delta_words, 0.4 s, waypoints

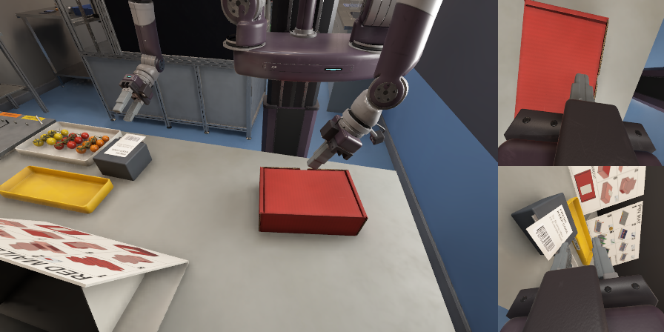R -402 367 648, -27 42 -87, -21 -90 -37, 37. L 171 388 434, -47 88 3, 6 -1 100, 0. Base. Camera 527, 0 68 74, 100 0 0

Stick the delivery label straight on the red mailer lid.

R right 21 up 7 away 48 tipnear 11 ccw 5 tipleft 8 L right 1 tipaway 0 B500500500
